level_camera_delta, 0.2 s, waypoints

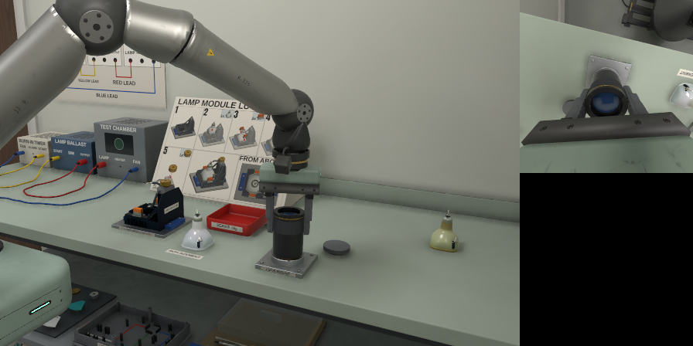R 60 327 832, 0 100 0, -99 0 13, 58. Base. Camera 405, 0 26 97, 100 -2 0

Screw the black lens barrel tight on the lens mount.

R500500500500555501495 B500500500
